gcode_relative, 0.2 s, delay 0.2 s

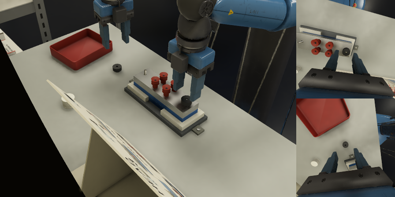R 441 -192 108, 0 0 -100, -98 22 -1, 51. L 448 87 105, 0 1 -100, 1 100 1, 43. Base. Camera 920 455 608, -51 -54 -67, -73 68 1

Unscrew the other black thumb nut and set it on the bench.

T1 G91 G1 X0.0 Y0.0 Z0.0 A0.0 B0.0 C0.0 S55.8
